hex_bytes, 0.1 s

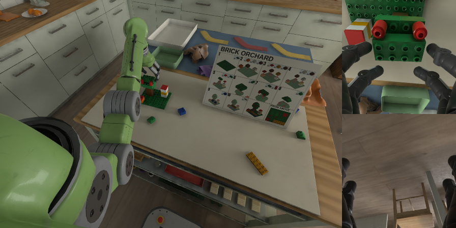R 589 692 -197, 16 98 -13, 63 0 77, 126, tips 18 -74 147, 18 74 147, -18 74 147, -18 -74 147. L -114 514 653, 8 98 18, -95 2 31, 72, tips 18 44 147, 18 -44 147, -18 -30 145, -18 30 145. Base. Head 24 52. Camera 1509, 0 79 61, 100 0 0

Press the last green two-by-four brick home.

8008008008008008000008008008008008008008008008008008008008008008008008008006C78007F480080081B801800800800800800800800800800800800
